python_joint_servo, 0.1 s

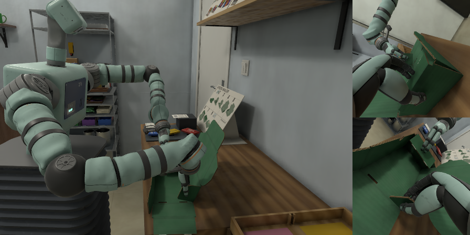R joints 48 52 -34 84 121 -89 -43, 523 -222 853, 10 1 -99, -6 100 0, 11, tips 13 26 105, 18 49 106, 3 49 105. L joints 92 48 -104 110 18 -15 57, 463 -16 869, 33 -22 -92, -7 96 -25, 43, tips 13 -11 105, 18 -67 105, 4 -67 105. Torso joints 230. Camera 490 -896 1276, 0 96 -27, 100 1 2
right.servo_j([0.839, 0.900, -0.591, 1.458, 2.114, -1.561, -0.756])
right.gripper.move(0.011)
right.move_thumb(0.013, 0.026, 0.105)
right.move_index(0.018, 0.049, 0.106)
right.move_middle(0.003, 0.049, 0.105)
left.servo_j([1.607, 0.832, -1.816, 1.923, 0.322, -0.268, 0.993])
left.gripper.move(0.043)
left.move_thumb(0.013, -0.011, 0.105)
left.move_index(0.018, -0.067, 0.105)
left.move_middle(0.004, -0.067, 0.105)
torso.move(0.230)

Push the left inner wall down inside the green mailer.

right.servo_j([0.841, 0.899, -0.592, 1.455, 2.114, -1.562, -0.756])
right.gripper.move(0.000)
right.move_thumb(0.012, 0.032, 0.105)
right.move_index(0.018, 0.043, 0.106)
right.move_middle(0.003, 0.044, 0.105)
left.servo_j([1.610, 0.822, -1.829, 1.913, 0.327, -0.270, 0.992])
left.gripper.move(0.039)
left.move_thumb(0.013, -0.012, 0.105)
left.move_index(0.019, -0.060, 0.105)
